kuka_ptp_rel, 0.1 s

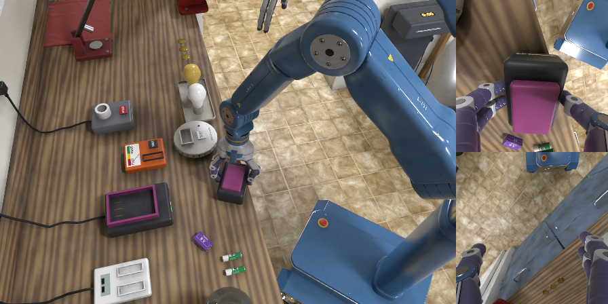R joints 133 0 63 0 -69 -90, 659 -225 1114, 0 0 -100, 0 100 0, 126, tips 0 -75 146, 12 74 147, -12 74 147. L joints 136 4 108 -24 -32 38, 501 281 944, -6 16 -99, -94 -34 0, 69, tips 0 45 146, 12 -41 147, -12 -41 147. Torso joints 780. Camera 252 718 1760, 31 -50 -81, -85 -53 1

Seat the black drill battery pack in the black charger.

R: PTP_REL {A1 0.25, A2 0.05, A3 0.38, A4 -0.02, A5 0.17, A6 -0.03}
L: PTP_REL {A1 1.93, A2 -0.14, A3 0.86, A4 0.30, A5 -0.78, A6 -0.94}
L: GRIP(53.0)
L: SET_thumb({thumb_x 0.0, thumb_y -2.3, thumb_z -1.0})
L: SET_index({index_x 0.0, index_y 2.5, index_z -1.0})
L: SET_middle({middle_x 0.0, middle_y 2.0, middle_z -1.0})
